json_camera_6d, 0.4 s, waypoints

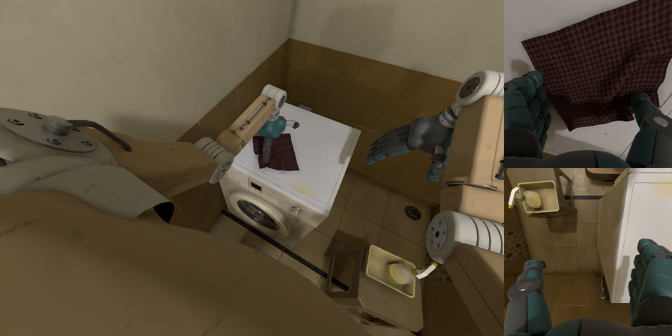R 507 -20 610, 1 54 84, -85 -44 29, 156, tips 0 -96 181, 43 93 184, 14 93 184, -14 93 184, -43 93 184. L 81 -121 875, 2 48 88, -20 86 -47, 150, tips 0 90 180, 43 -85 183, 14 -85 183, -14 -85 183, -43 -85 183. Camera 1554, 0 -54 -84
{"right": {"position": [0.507, -0.020, 0.610], "rotation": [-0.529, 0.716, -0.456, -0.849, -0.442, 0.289], "gripper": 0.156, "thumb": [0.000, -0.096, 0.181], "index": [0.043, 0.093, 0.184], "middle": [0.014, 0.093, 0.184], "ring": [-0.014, 0.093, 0.184], "little": [-0.043, 0.093, 0.184]}, "left": {"position": [0.081, -0.121, 0.875], "rotation": [0.980, 0.163, -0.115, -0.198, 0.862, -0.467], "gripper": 0.150, "thumb": [0.000, 0.090, 0.180], "index": [0.043, -0.085, 0.183], "middle": [0.014, -0.085, 0.183], "ring": [-0.014, -0.085, 0.183], "little": [-0.043, -0.085, 0.183]}}

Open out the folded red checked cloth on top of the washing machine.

{"right": {"position": [0.507, -0.020, 0.610], "rotation": [-0.522, 0.719, -0.458, -0.853, -0.438, 0.284], "gripper": 0.156, "thumb": [0.000, -0.096, 0.181], "index": [0.043, 0.093, 0.184], "middle": [0.014, 0.093, 0.184], "ring": [-0.014, 0.093, 0.184], "little": [-0.043, 0.093, 0.184]}, "left": {"position": [0.081, -0.127, 0.868], "rotation": [0.982, 0.153, -0.108, -0.185, 0.873, -0.452], "gripper": 0.144, "thumb": [0.000, 0.084, 0.182], "index": [0.043, -0.084, 0.184], "middle": [0.014, -0.084, 0.184], "ring": [-0.014, -0.084, 0.184], "little": [-0.043, -0.084, 0.184]}}
